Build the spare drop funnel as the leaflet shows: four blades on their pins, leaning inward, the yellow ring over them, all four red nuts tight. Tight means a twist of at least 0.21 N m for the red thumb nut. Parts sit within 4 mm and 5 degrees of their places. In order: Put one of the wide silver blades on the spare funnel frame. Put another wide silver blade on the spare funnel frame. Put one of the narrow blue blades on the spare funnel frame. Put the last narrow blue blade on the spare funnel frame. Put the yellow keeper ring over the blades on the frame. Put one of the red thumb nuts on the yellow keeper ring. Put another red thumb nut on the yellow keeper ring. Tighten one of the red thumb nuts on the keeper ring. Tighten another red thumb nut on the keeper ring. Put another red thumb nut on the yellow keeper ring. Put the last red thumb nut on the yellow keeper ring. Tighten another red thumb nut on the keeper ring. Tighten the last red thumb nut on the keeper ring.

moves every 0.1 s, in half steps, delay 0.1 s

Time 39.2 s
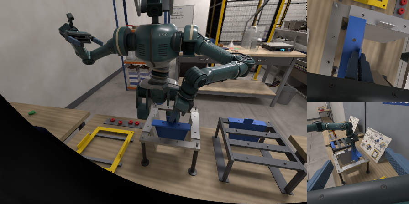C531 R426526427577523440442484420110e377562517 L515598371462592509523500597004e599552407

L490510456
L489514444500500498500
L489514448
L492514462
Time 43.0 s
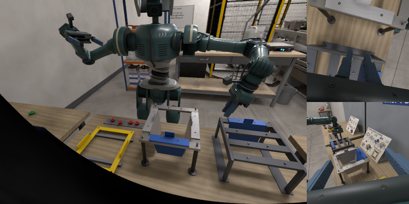C531 R426526427577522440442484420110e377562517 L578593374467594506522502597024e628539439

L606502529
L606510529502500498500
L598520527500500496500
L572534519
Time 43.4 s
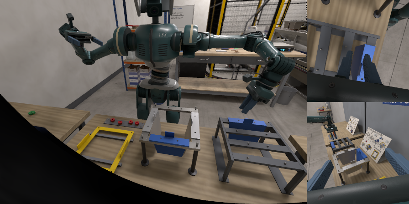C531 R426526427577522440442484420110e377562517 L600594380468594506522502597024e632533449

L542540510
L518530504
hold
hold
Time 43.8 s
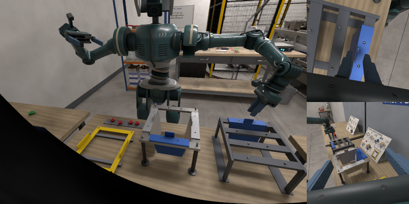C531 R426526427577523440442484420110e377562517 L611601382469595505522502597024e633531452

hold
hold
L500518500
L500536500
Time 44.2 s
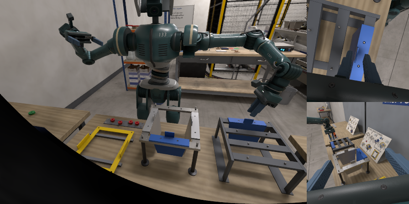C531 R426526427577523440442484420110e377562517 L611601382469595505522502597024e633531452

L500546500
L500542498
L500538498500502498500
L500532500
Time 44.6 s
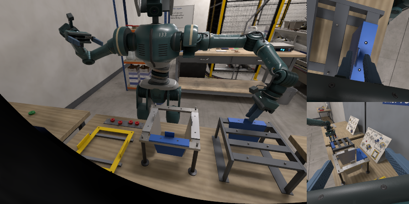C531 R426526427577523440442484420110e377562517 L611609382469595506522502597024e633533450

L500520502500500500500
hold
hold
L500500500500500500476
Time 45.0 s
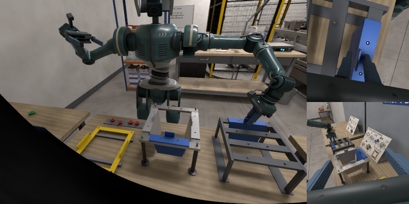C531 R426526427577523440442484420110e377562517 L611614382469595506523501597024e632534449

hold
hold
hold
hold
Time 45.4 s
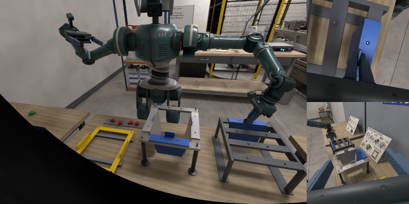C531 R426526427577523440442484420110e377562517 L611614382469595506523501597004e632534449

hold
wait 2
L500490500
L500476500
L502452498
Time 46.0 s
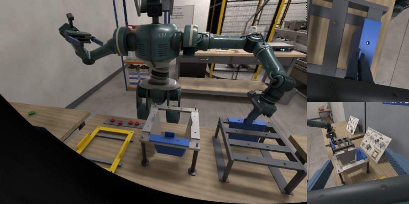C531 R426526427577523440442484420110e377562517 L611613382469595506523501597004e632534449

L500432498
L500408500
L500394500e506490520
L500386500e504496514
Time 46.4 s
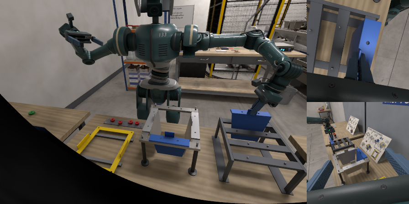C531 R426526427577523440442484420110e377562517 L611597382470595506523501597004e633531452

L498386500
L498386500
L490390502
L462406506
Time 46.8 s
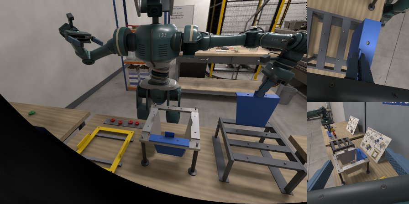C531 R426526427577523440442484420110e376562517 L610571383470595506523501597004e633531453

L430428509
L404460513
L392484515
L388496517
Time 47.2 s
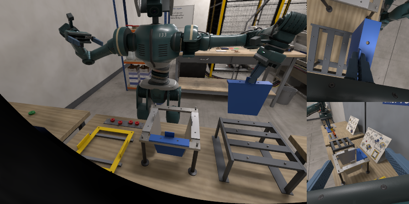C531 R426526427577523440442484420110e376562517 L595561385470595506523501597004e633531451

L388498517
L386500517
L386500517
L386500517e477514440
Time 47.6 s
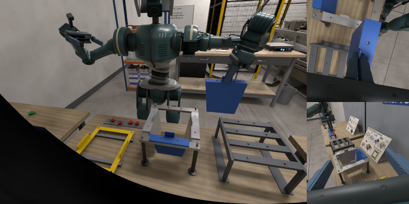C531 R426526427577523440442484420110e376562517 L572561389470595506523501597004e631534444

L386498517e471512434
L388498517
L388500517
L388500517
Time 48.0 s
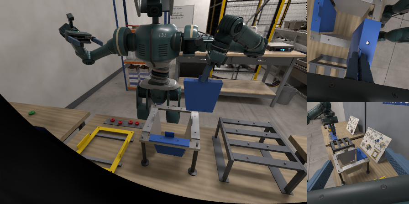C531 R426527427577523440442484420110e376562517 L549561393470595507523501597004e624537430

L390504517
L400522515
L416548511
L450580507
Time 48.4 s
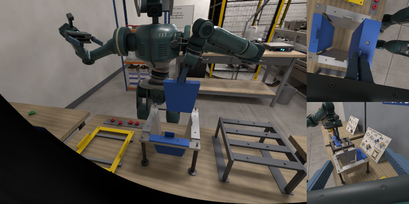C531 R426526427577523440442484420110e376562517 L525566397470595507523500597004e608542412

L480600504
L500612502e512534520
L504610500e516532522
L504594500e510530518
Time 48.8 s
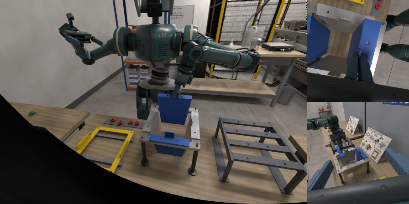C531 R426526427577523440442484420110e376562517 L522588397470595507523500597004e609550415

L502572500e504524512
L502538500
L502512500
hold
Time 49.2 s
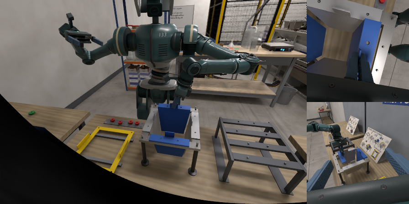C531 R426526427577523440442484420110e377562517 L522598397470595507523500597004e610553416

hold
L506504522
L510512544
L513516556
L513516554
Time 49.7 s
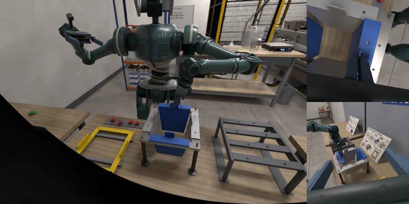C531 R426526427577523440442485420110e377562517 L523599401470595507523500597004e612553418

L508514540
L504514524
L502514510
L502516504
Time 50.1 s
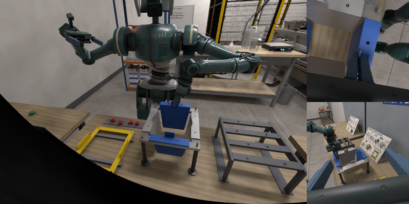C531 R426526427577523440442484420110e377562517 L525603410470595507523500597004e615554422

L502516502
L500516500
L500514500
L500512500
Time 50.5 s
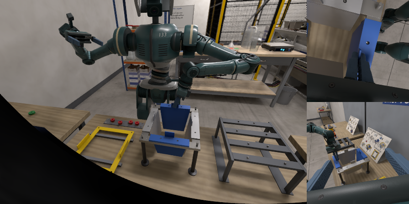C531 R426526427577523440442484420110e377562517 L525607410470595507523500597004e615555423

hold
L500502500
hold
hold
L500498500
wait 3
L500500500500500500520
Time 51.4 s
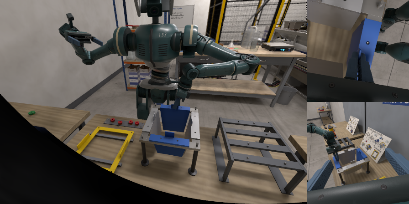C531 R426526427577523440442484420110e377562517 L525608410470595507523500597004e615555423

hold
hold
hold
hold
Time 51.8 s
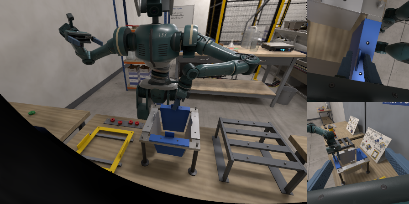C531 R426526427577523440442484420110e377562517 L525608410470595507523500597024e615555423

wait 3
R490522482504504500460 L500474500500498500500
R478548464508510502460 L498446498500494500500
R469572448512514502460 L482430492500484500500
R465582442514516504460 L468432484500472500500
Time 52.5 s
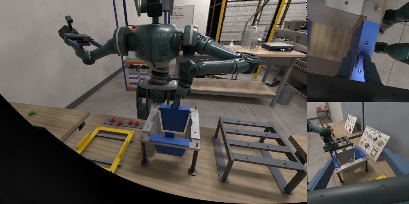C531 R424531424575525438440486421098e377562517 L525603410470595506521500598024e615554422

R463590440514518504460 L456454478498466502500
R463592442514518504460 L448480473498462502500
R465594444514518504460 L434496465498462504500
R465592446516518504462 L422500459498462504500
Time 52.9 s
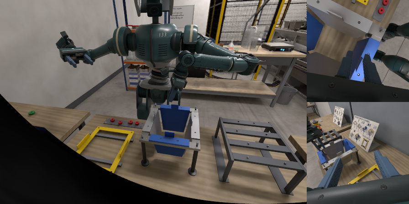C531 R416552410566534433430493429058e375559517 L515593405468595497495501600024e604555412

R470580456518522504500 L414500457498462502500
R476566468522528504500 L412498457498462502500
R480556476524530506500 L414498457498462504500e410508459
R482554478526530506500e484432482 L417500455498460504500
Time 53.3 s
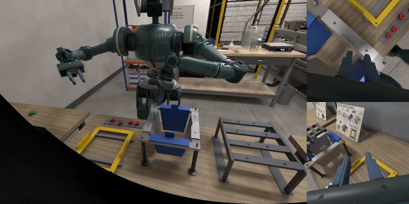C531 R410568402553545428419501441024e372549515 L497593396469594488468501595024e585559403

R480554480526530506500e490468478 L417500455498460502500
R478554482524530506500e498516476 L417500455498462502500
R480558484524530506500 L416500457498462504500
R482560482526530506500 L418498457498462504500
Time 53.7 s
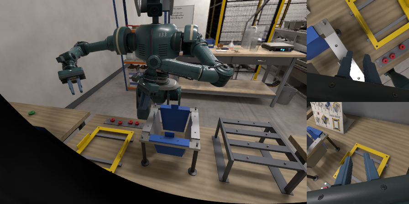C531 R407578398538559429410506457024e371546512 L482593389472594480445501584024e570560398

R482562484526532504500 L426502461498462502500
R482564486526532504500 L434508463498462502500
R482564488524530506500 L442516467496462504500
R484564486524530506500 L448526471496462504500
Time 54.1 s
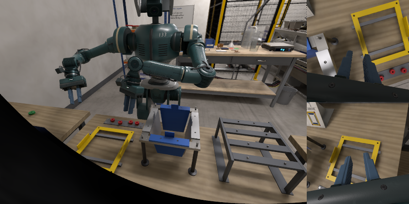C531 R404591395521573435403509478024e373558504 L466593381477593473424500565024e552559398

R484562488526530506500 L458550478498462504500
R486560490526530506500 L470574482498462504500
R488554494526530506500 L486588488498462502500
R490550496524528504500e517520454 L498594494498464502500
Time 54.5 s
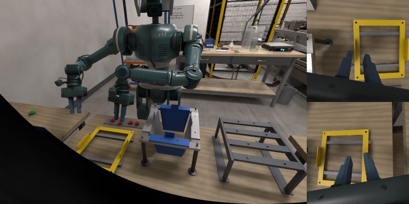C531 R401604392504584446400506501024e377567494 L457603376483593466409499542024e540563401

R488552496522524504500e516516458 L504600498498474502500
R490562494518520504500 L504602500500486502500
R494582492510512502500 L502588500
R494596492 L500568500
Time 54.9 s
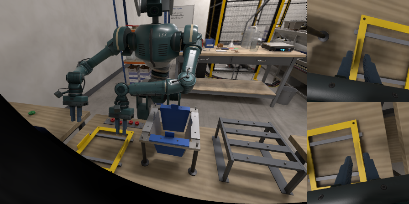C531 R399617391493592462402501520024e382574484 L457626375490592463403498522024e536573407

R494590496 L500538502
R498568500
R500538500 L500500500
R500514500
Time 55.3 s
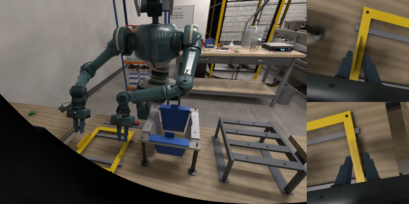C531 R398633390493592462402501521024e385578484 L456633375490592463403498523024e536575409

hold
hold
R504520498 L500522500
R506542496 L502544498
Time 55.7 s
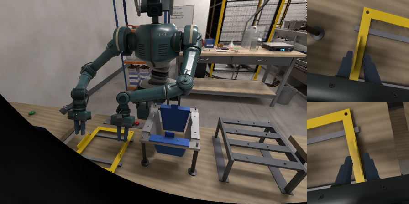C531 R398635390492592462402501521024e386579484 L456633375490592463403498523024e535575409

R506552496 L502554500500498500500
R502546496 L500548500
R502542498 L500542502
R500536500 L500536500
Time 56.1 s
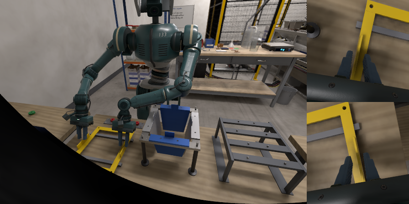C531 R400644389493592462402501521024e388582483 L456643375490592463402498522024e534578411

R500522500 L500524500e494500502
L500508500
hold
R500500502500500500476 L502500500500500500476
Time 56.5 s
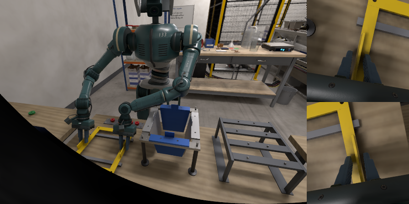C531 R400649389493592462402501521024e390584483 L456648375490592463402498522024e533578412

L500500500
hold
hold
hold
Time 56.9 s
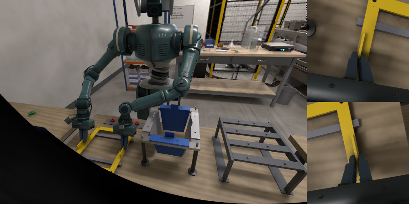C531 R400649389492592462402501521005e389584483 L457648375490592463402498522005e533578412

L500500500500500500500
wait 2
R500488500 L500488500
R500474500 L500474500
R500450498500500500500 L498450498
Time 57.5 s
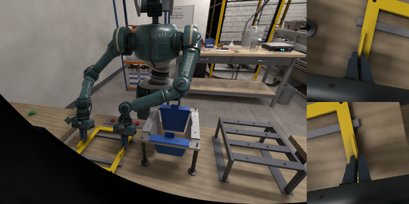C531 R400648389492592462402500521005e389584483 L457646375490592463402499522005e533578412

R502430498 L500430500
R502410498 L500410500
R500398500 L498398500
R500394500 L498394500
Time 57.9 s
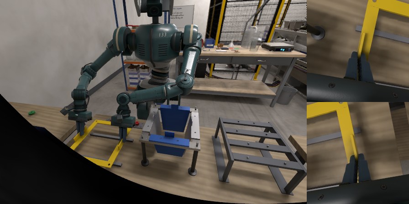C531 R399633389492592462402500521005e386579483 L457631375490592463402499522005e536574408

R502394500 L500392500
R508394500 L506394500
R516396500 L514396500
R534404500 L532402500
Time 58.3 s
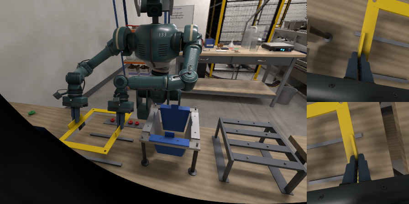C531 R400611389492592462402500521005e382572482 L458609375490592463403498522005e537565403

R554416501 L552414501
R578438501 L576436501
R594460501 L592458501500500500500
R604482501 L602480503
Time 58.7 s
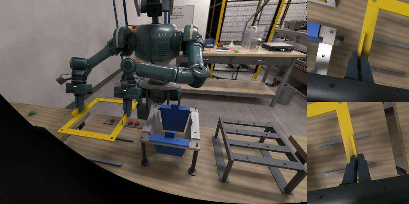C531 R412595389491592462402499522005e382570474 L470594375490592462403498523005e547559398

R606492501 L604492503
R606498503e533500446 L604498503
R606498503e525482444 L604498503
R606498503e527474440 L604498505
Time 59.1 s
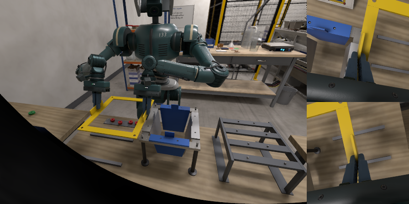C531 R437593390491592462402499521005e391570460 L495592375490592462403499523005e573559399

R606498503500498496500e533470436 L604498505
R606500503e541470436 L604500505
R606498503e549468435 L602500503
R606498503e555460433 L602500503
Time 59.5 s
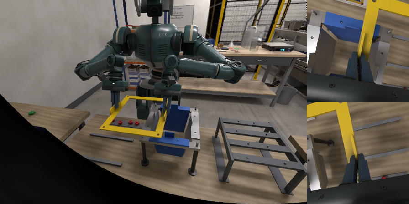C531 R458593390491592462402499521005e399564446 L516592375490592462403499523005e595557407

R608498503e561458435 L604498505
R606498503e571466441 L602500505
R602498503e571470449 L598500503
R586504503e564472459 L582506503
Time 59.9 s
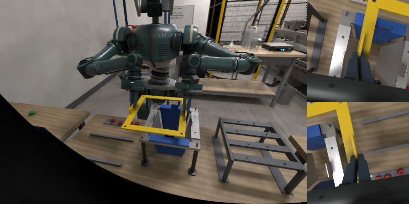C531 R477593391491592462402499521005e409558436 L536592376490592462403499523005e610553417

R570510501 L566510503
R548522501 L544524504
R532530500 L528530502
R516522502 L512524502
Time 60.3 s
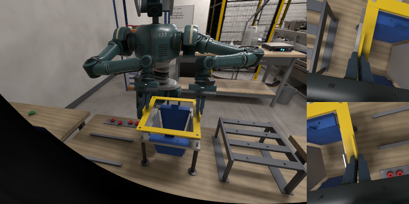C531 R490597391491592462402499521005e420556429 L548595376490592461403499523005e621548428

hold
R502498500
hold
R502498500 L498500500
R500506498 L496508500
R500516498 L496518500
